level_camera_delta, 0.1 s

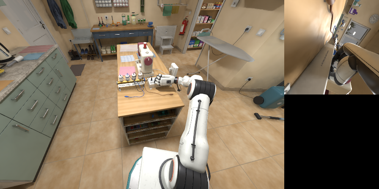R 154 615 796, -47 25 85, -88 -4 -48, 0, tips 24 52 155, 26 78 157, 9 64 89, -15 61 79, -32 59 72. Camera 686, 0 74 68, 100 0 0

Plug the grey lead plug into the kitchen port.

R500500500500500500501t500498500i500501500m500500500r500500500l501500500
